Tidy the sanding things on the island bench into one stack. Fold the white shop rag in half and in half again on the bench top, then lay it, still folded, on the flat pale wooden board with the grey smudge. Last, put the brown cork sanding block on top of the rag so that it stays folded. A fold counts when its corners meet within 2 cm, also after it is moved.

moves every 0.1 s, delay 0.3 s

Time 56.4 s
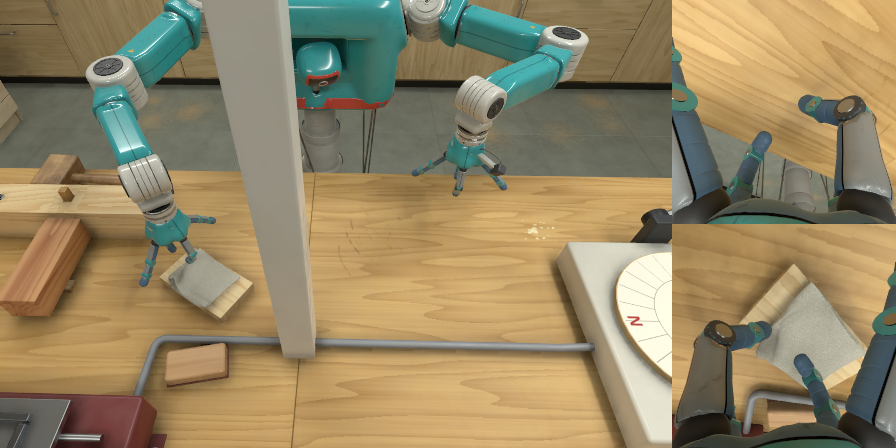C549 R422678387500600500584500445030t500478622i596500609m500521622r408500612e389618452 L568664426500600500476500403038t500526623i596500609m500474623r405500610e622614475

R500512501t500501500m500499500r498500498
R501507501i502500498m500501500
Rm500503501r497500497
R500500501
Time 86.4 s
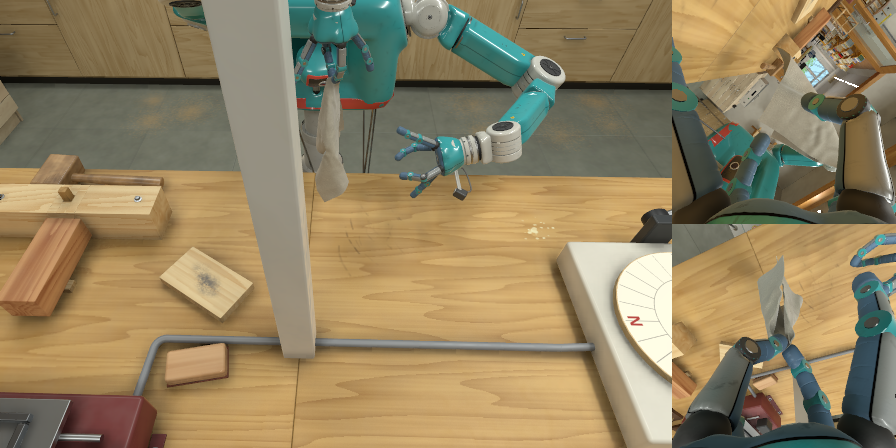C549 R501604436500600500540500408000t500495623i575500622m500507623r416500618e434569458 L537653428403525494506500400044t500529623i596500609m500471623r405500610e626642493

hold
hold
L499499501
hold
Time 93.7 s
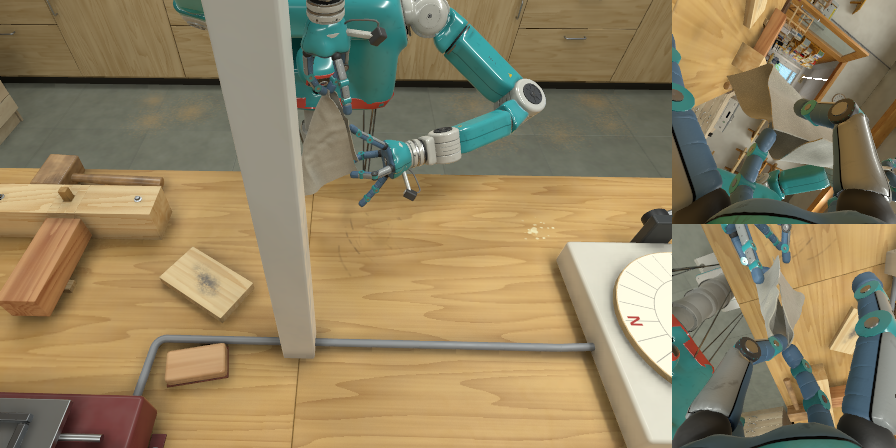C549 R499605427500600500412500452000t500495623i575500622m500507623r416500618e436564461 L510653426404507473525480405028t500521623i596500609m500479623r406500611e617654488

hold
Lr498500498
Lt500498500r497500497
L499498501498500499500t500497499i500500501m500503499r497500497
L497498500495500499500t500493497i498500502m500509496r498500498
L497497500495501499500t500495500i500500501m500504500r497500497
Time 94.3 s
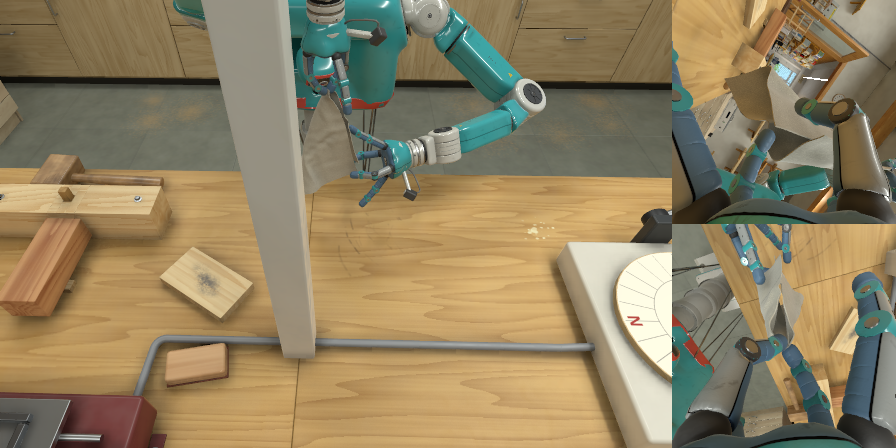C549 R499605427500600500412500452000t500495623i575500622m500507623r416500618e436564461 L510653426404507473525480405030t500522623i596500608m500479623r407500612e617654488

L498498501
Lt500498501m500500502r496500496
Lt500496500m500503501
Lt500495500m500504500
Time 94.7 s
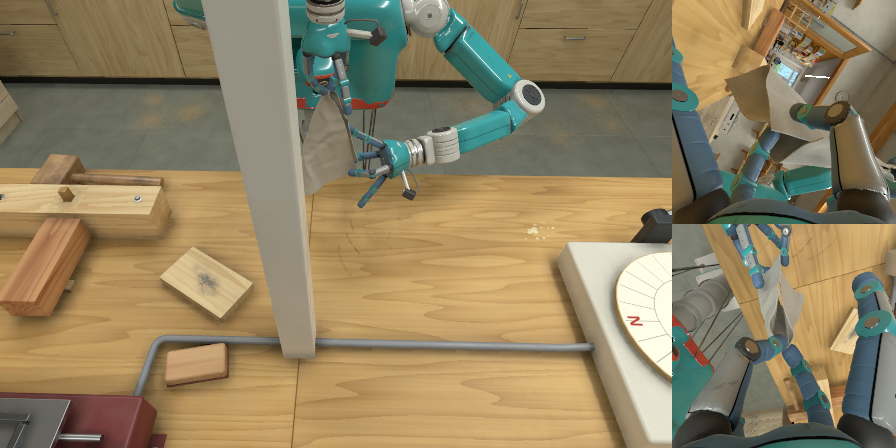C549 R499605427500600500412500452000t500495623i575500622m500507623r416500618e436564461 L509653426404507473524475406019t500516622i596500608m500484622r408500612e617654487

Lt500496500m500505500
Lt500496500m500505500
Lt500495500m500505500
Lm500505500
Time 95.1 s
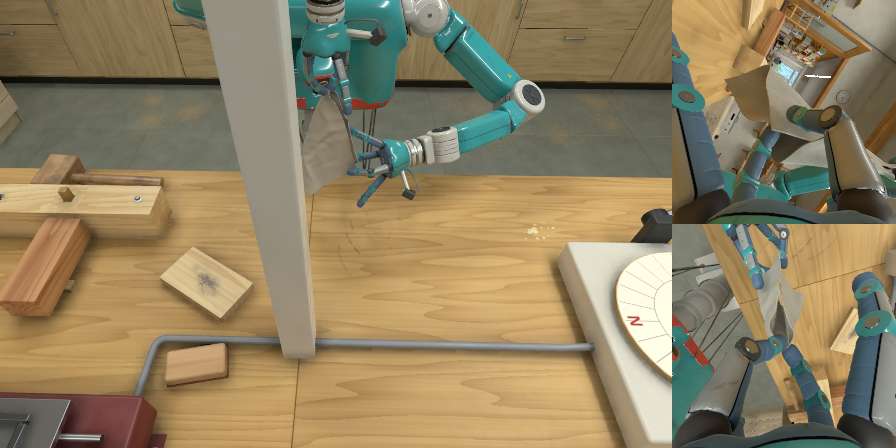C549 R499605427500600500412500452000t500495623i575500622m500507623r416500618e436564461 L509653426404507473524475406012t500512623i595500610m500486623r408500612e616654487

Lt500495500m500505500
Lt500496500m500505500
Lt500495500m500506500
Lt500494499m500508501
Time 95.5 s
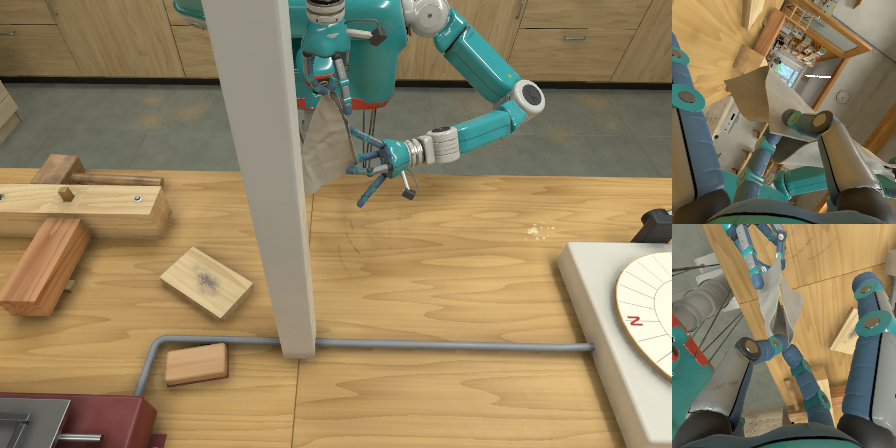C549 R499605427500600500412500452000t500495623i575500622m500507623r416500618e436564461 L509653426404507473524475406002t500506623i595500610m500491623r408500612e616654487

Lt500493499m500509500
Lt500493496m500511495
Lt500486492i499500501m500521489r498500498
Lt500481488i496500503m500529484r501500501
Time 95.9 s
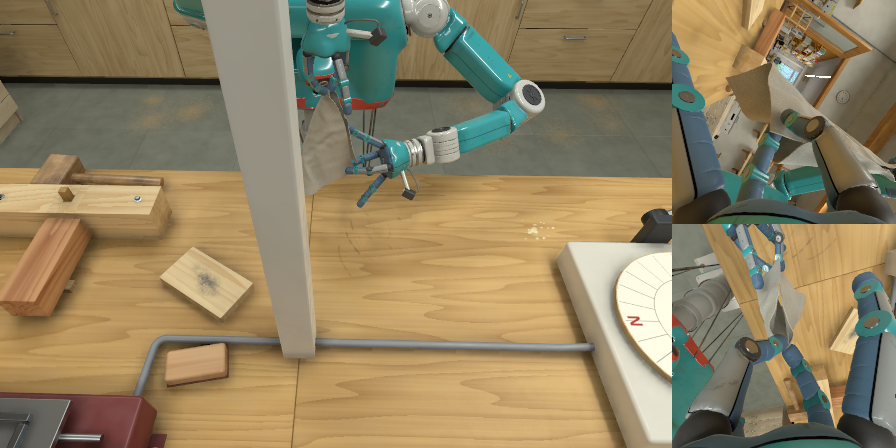C549 R499605427500600500412500452000t500495623i575500622m500507623r416500618e436564461 L509653426404507473524475406000t500505625i595500610m500492627r408500612e616654487

Lt500480488i494500505m500530483r504500503
Li494500504r504500503
Li495500504m500529482r504500503
Lt500479487i494500504r504500503
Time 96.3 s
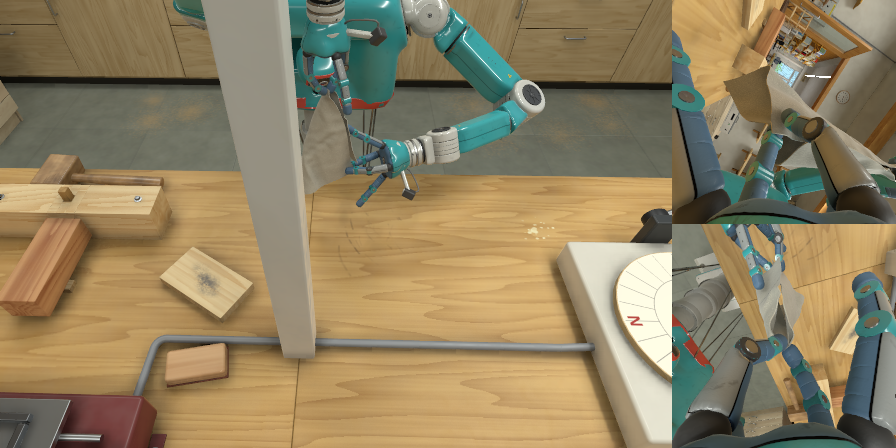C549 R499605427500600500412500452000t500495623i575500622m500507623r416500618e436564461 L509653426404507473524475406000t500506626i592500612m500494628r409500613e616654487

Li494500504
Li497500502
Li497500502
hold
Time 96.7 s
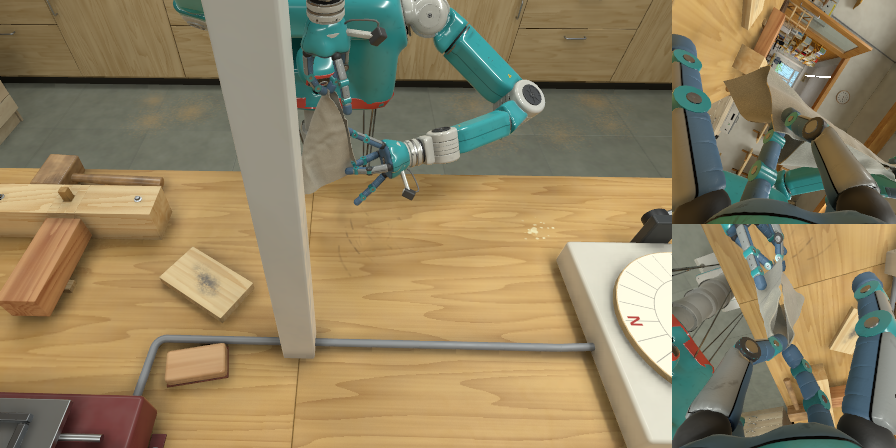C549 R499605427500600500412500452000t500495623i575500622m500507623r416500618e436564461 L509653426404507473524475406000t500506626i587500616m500495628r413500616e616654487

Li499500500
hold
R497498499500497500500 L503496499501500497500
R495497497500494500500 L506493496502499493500i497500502
R493497495500492500500 L508490495503499490500i495500502
R492498495500490500500 L509489494504499488500i496500502
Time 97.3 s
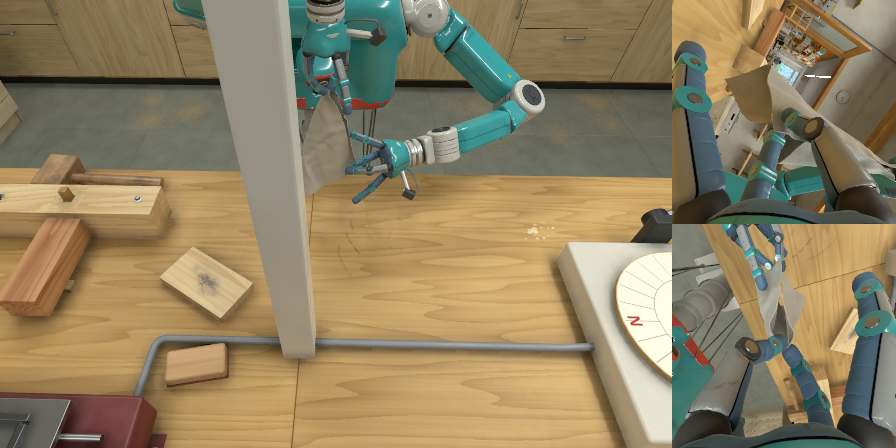C549 R499605427500600500412500452000t500495623i575500622m500507623r416500618e436564461 L509653426404507473524475406000t500506626i581500619m500495628r415500618e616654487

R491499494500489500500 L510488494505499486500
R490500494500488500500 L511487493505499485500i498500501
R490502493500487500500 L513487492506499484500
R491503492500486500500 L514487491506499483500
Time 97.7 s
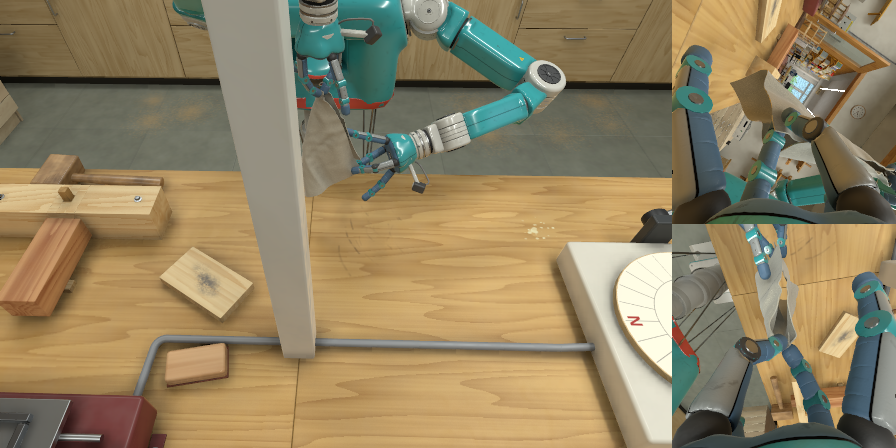C549 R496604424500600500418500443000t500495623i575500622m500507623r416500618e434565461 L512650424406521473522475406000t500506626i578500621m500495628r415500618e621638481

R492506491500484500500 L515487490507499482500
R492509490500483500500 L515487489507499480500
R493512490500483500500 L515487489507499479500
R494515490500483500500e496508495 L515488489507499478500
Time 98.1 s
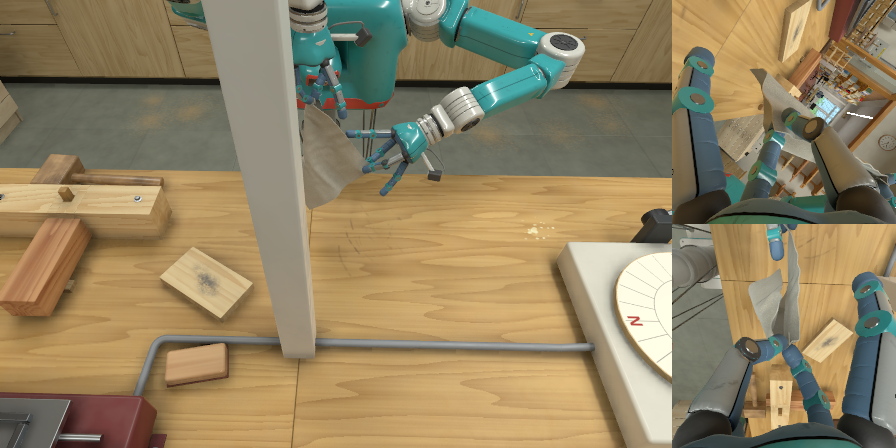C549 R491606421500600500433500426000t500495623i575500622m500507623r416500618e431567459 L518645420416547474517479404000t500506626i576500622m500495628r415500618e623619477

R496518490500482500500 L516490489508498478500
R497521490500482500500 L516492488508498478500
R499523490499482500500 L515494489507499479500
R500524490500483500500 L513496490507499480500
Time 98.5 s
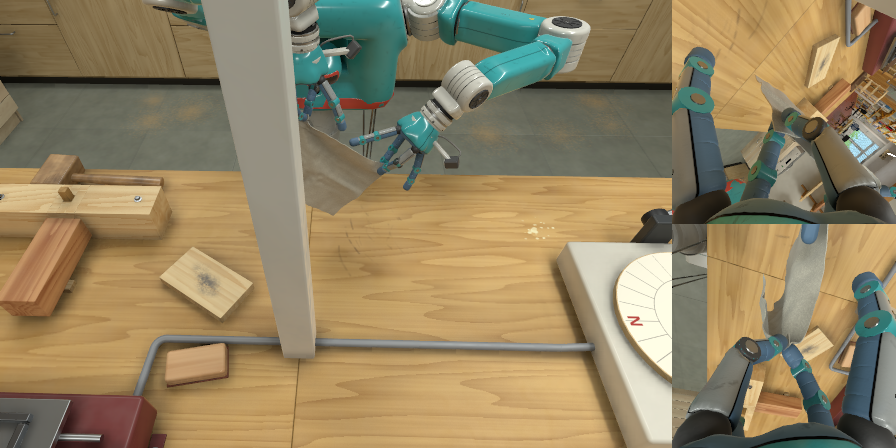C549 R489611416500600500451500413000t500495623i575500622m500507623r416500618e429571456 L524642416432570479513484402000t500506626i576500622m500495628r415500618e619607471

R502524491500485500500 L513497491507499482500
R503524492500486500500 L512498491506499483500
R504523493500487500500 L511499492505499483500
R505522493499487500500 L510499493505499484500
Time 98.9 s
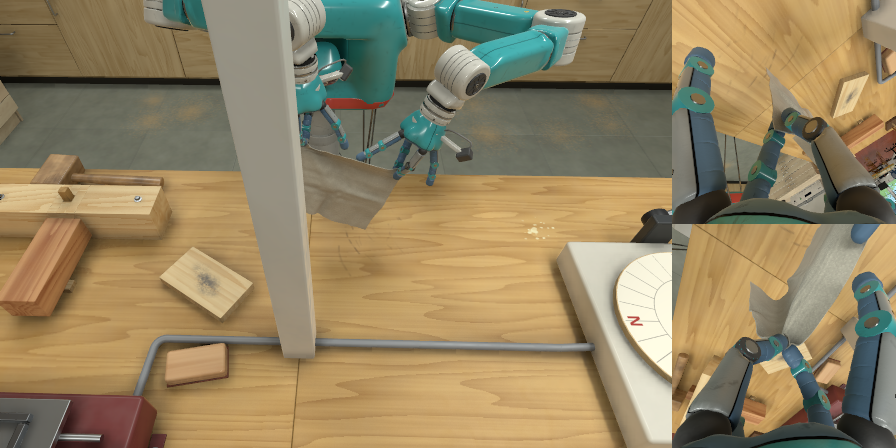C549 R488622411500600500478500402000t500495623i575500622m500507623r416500618e429577453 L532640410461591487511491401000t500506626i576500622m500495628r415500618e610600463

R505521494499488500500 L509500493505499486500
R506520494500490500500 L509500494504499488500
R506518495500491500500 L508500495503499489500
R505516496500492500500 L507500496503500490500
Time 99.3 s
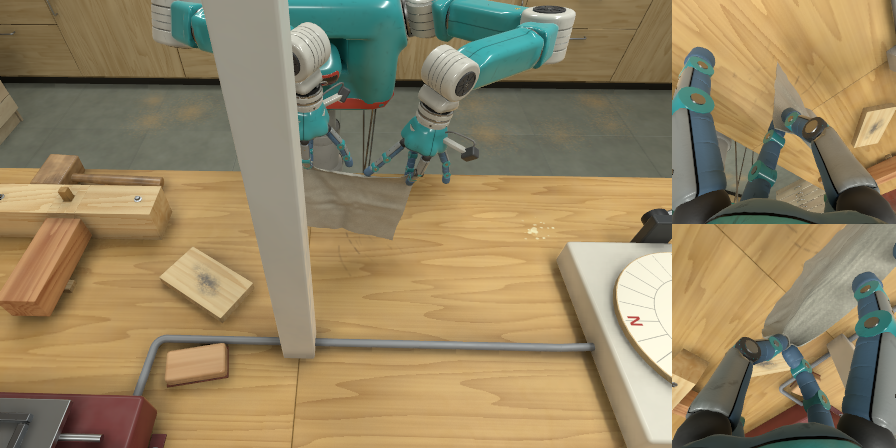C549 R490632408500600500496500400000t500495623i575500622m500507623r416500618e431584451 L537640407481598494511496401000t500506626i576500622m500495628r415500618e602595457

R503509498500495500500 L505500498502500493500
R501503500
hold
hold
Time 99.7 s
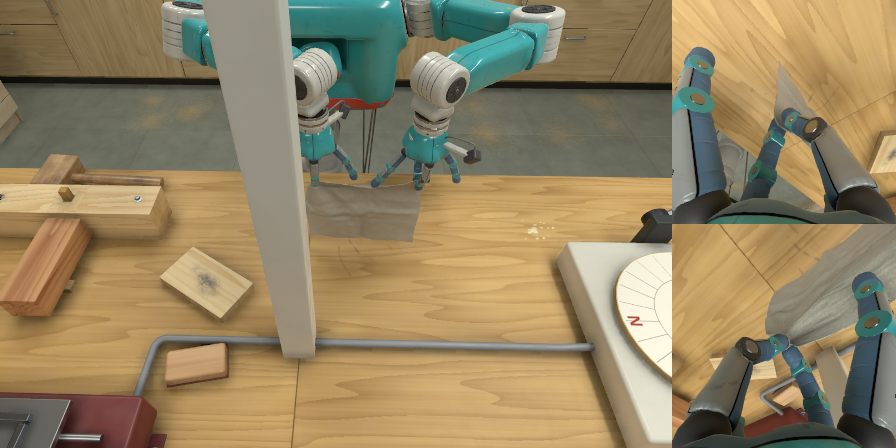C549 R492641405500600500511500401000t500495623i575500622m500507623r416500618e434589449 L541641404499600500511500401000t500506626i576500622m500495628r415500618e595593454

hold
hold
hold
L500498501
